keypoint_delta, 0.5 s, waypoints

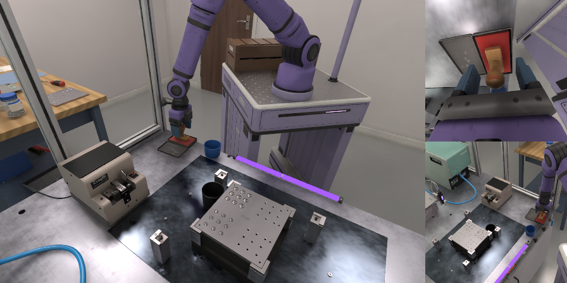R -125 513 852, 0 100 0, 46 0 89, 70. Camera 573, 1 56 83, 100 -1 0

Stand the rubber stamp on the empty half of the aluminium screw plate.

R500499500507501515492501486
